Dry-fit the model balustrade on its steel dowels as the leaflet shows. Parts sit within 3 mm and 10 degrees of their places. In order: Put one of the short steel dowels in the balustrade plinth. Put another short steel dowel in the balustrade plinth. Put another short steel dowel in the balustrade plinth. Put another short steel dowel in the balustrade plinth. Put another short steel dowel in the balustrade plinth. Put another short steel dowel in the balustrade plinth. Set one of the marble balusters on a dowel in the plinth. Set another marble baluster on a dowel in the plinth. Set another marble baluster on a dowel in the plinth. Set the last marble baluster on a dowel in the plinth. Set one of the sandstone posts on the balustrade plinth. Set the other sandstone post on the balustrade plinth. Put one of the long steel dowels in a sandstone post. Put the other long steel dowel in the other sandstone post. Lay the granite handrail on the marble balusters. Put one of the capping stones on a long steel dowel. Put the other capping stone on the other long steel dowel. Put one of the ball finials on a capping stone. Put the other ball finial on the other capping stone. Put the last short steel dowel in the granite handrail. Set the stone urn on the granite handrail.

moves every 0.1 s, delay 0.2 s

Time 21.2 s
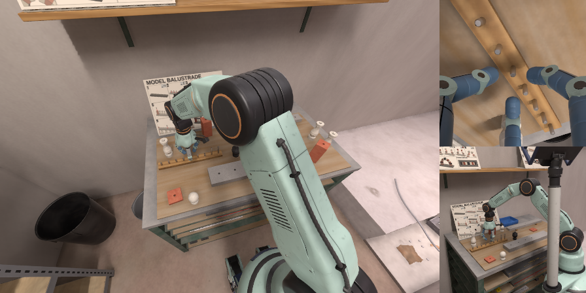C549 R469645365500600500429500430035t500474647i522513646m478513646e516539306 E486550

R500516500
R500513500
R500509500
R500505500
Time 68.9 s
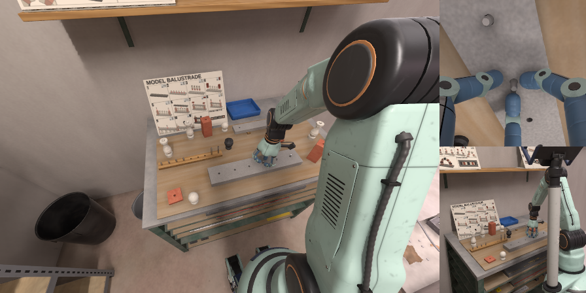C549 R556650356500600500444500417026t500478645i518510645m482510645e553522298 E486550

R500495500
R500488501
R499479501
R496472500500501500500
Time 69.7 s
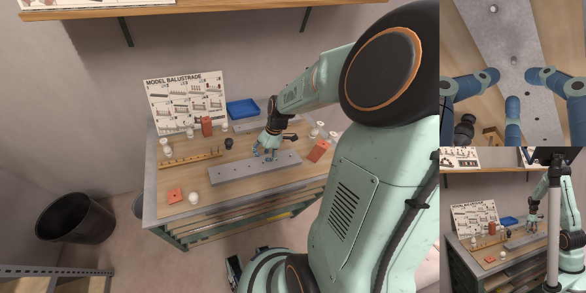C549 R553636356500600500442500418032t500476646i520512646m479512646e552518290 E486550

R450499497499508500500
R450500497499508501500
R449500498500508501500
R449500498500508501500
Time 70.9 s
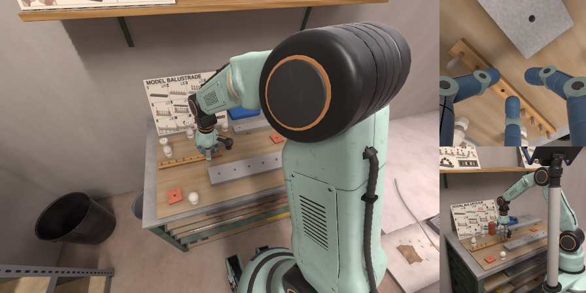C549 R487633355500600500417500444032t500476646i520512646m479512646e529525294 E486550

R451505514500504501500
R457508514500504500500
R466514512500503500500
R478518508500502501500
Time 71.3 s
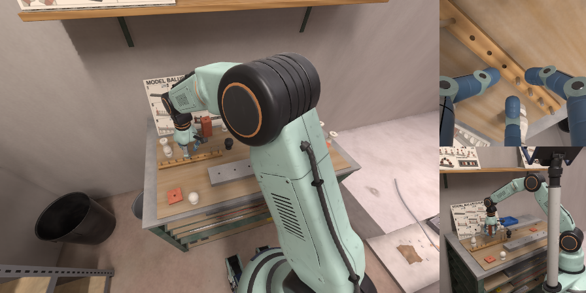C549 R467636360501600500413501450032t500476646i520512646m479512646e517535301 E486550

R490520504
R497519501
R499518500
R499517499
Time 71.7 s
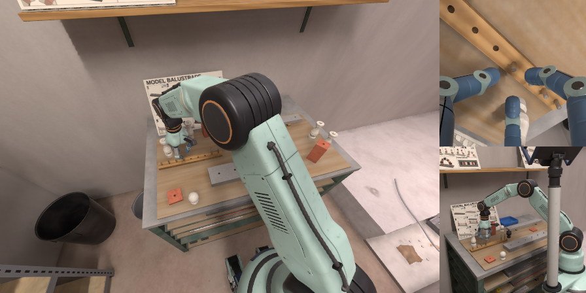C549 R460644363500600499412500452032t500476646i520512646m479512646e511542305 E486550

R499517500
R500516500
R501513500
R502507499
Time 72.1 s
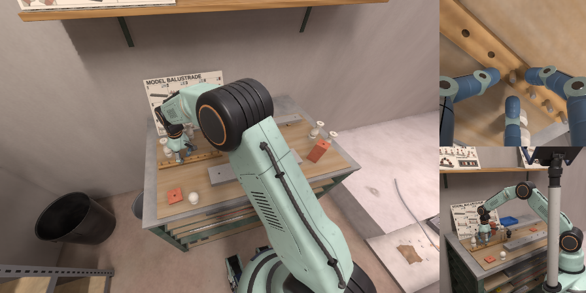C549 R460651363500600499412500452032t500476646i520512646m479512646e510545307 E486550

hold
R500500500
hold
hold
Rt500505500i496498500m503498500
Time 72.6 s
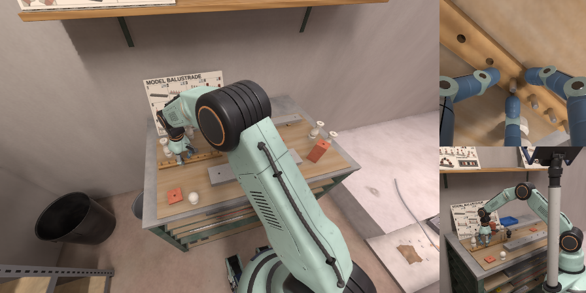C549 R460653362500600500412500452032t500476646i520512646m479512646e510545307 E486550

hold
Rt500505500i496498500m504498500
Rt500505500i496498500m504498500
Rt500505500i496498500
Rt500505500i496498500m504498500
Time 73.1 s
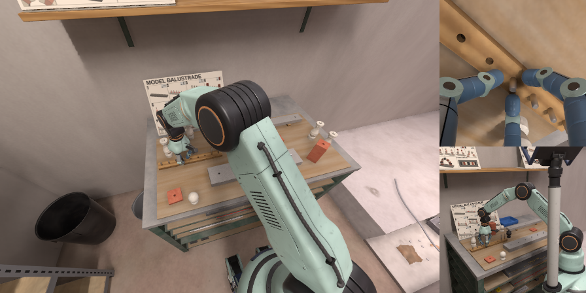C549 R460653362500600500412500452023t500481646i517510646m482510646e510545307 E486550

Rt500505500i496498500m504498500
Rt500505500i496497500m504498500
Rt500505500i496497500m504498500
Rt500505500i496497500m504498500
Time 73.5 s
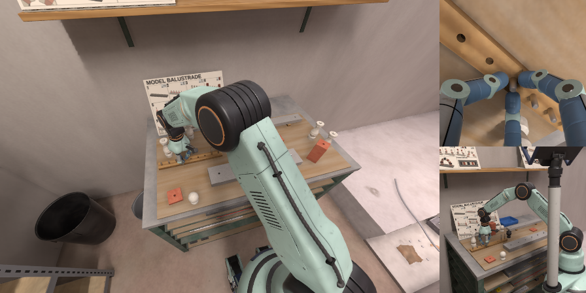C549 R460653362500600500412500452012t500487647i512507647m487508646e510545307 E486550

Rt500501500i495497500m504498500
Rt500499499i500500499m504497500
R500501500t500499499i500500499m504497500
Rt500505498i495497497m503498498
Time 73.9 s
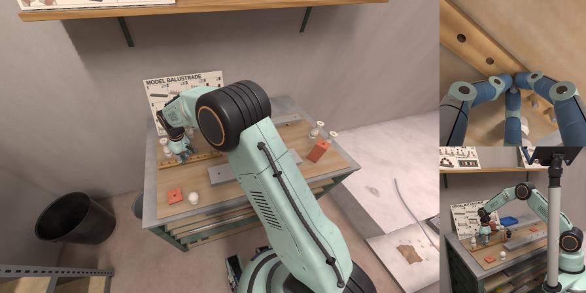C549 R460653362500600500412500452006t500490647i510506648m490506647e510545307 E486550

Rt500509497i490494496m506497496
Rt500509497i490494495m506497495
Rt500507497
Ri492494495m506496496
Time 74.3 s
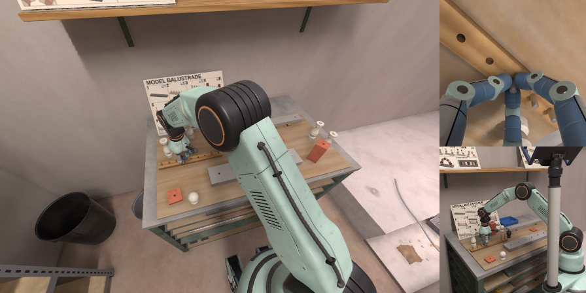C549 R460653362500600500412500452004t500491647i509505647m491505647e510545307 E486550

hold
hold
hold
hold
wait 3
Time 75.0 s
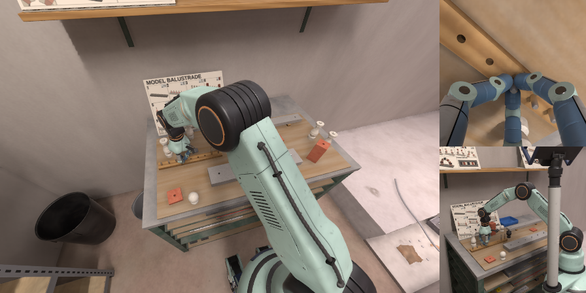C549 R460653362500600500412500452003t500491647i509505647m491505646e510545308 E486550

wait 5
R500497500
R500493500
R500489500i493493496
R500485500
R500481499
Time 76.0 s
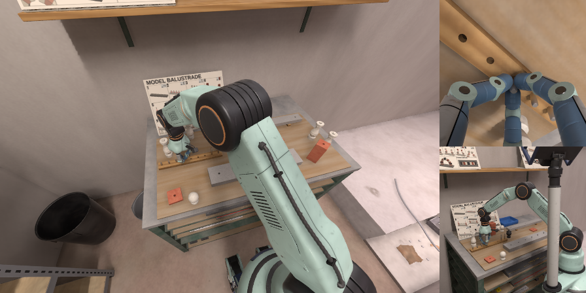C549 R460651362500600500412500452003t500491647i509505647m491505646e510544307 E486550

R501476499
R505471498500499500500
R513470497500497500500
R528478493500494500500
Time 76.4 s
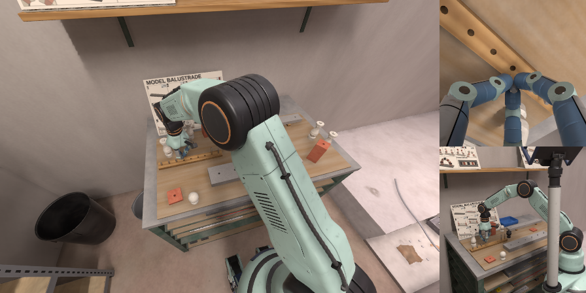C549 R461644362500600500412500452003t500491647i509505647m491505646e512541305 E486550

R541489488500491500500
R547496486500489500500
R548498486500489499500
R549500487499489499500t500508496i491492494m508496496
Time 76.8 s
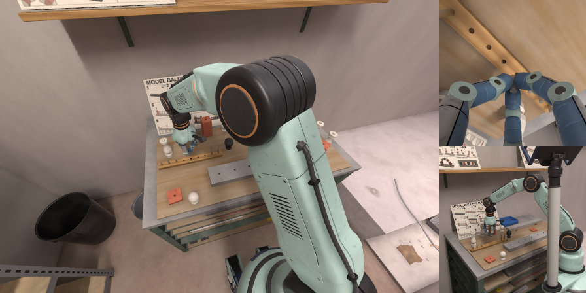C549 R472634359499600500417500445003t500491647i509505647m491505646e520531299 E486550

R550500489499489499500i490492493m509495495
R550501491500489499500t500509496i489492493
R552502492500489499500
R551501495500490500500
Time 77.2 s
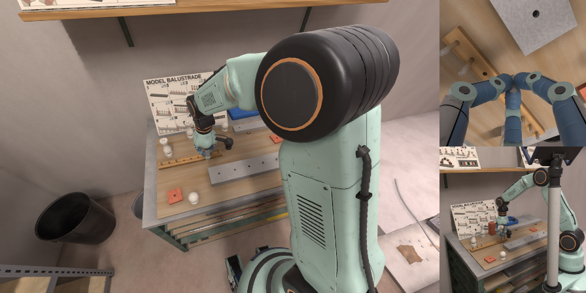C549 R496634353500600500429500430003t500491647i509505647m492505646e534521291 E486550

R552500498500490500500
R552502499500490499500
R549504499500490499500
R544506499500491499500
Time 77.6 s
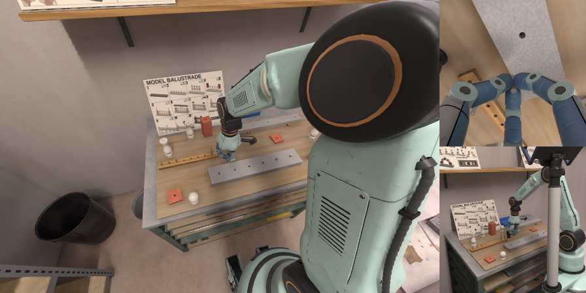C549 R518635351499600500440499420003t500491647i509505647m492505646e543517287 E486550

R538508500500492499500
R527512500500494499500
R514516500
R504516500t500508496i491493495m507495496
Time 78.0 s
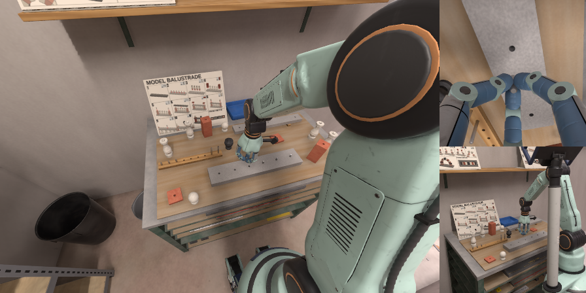C549 R537638351499600500451500413003t500492647i509505647m492505646e547517287 E486550

R500515501500500499500t500506497i493494496m505496497
R499512500
R500509500
R500504500
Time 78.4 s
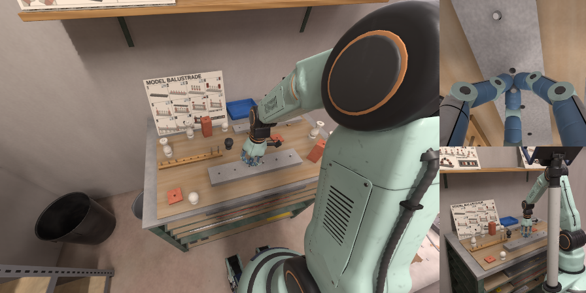C549 R539645351500600500453500412003t500491647i509505647m492505646e547519292 E486550

hold
hold
R500502501
R500503502
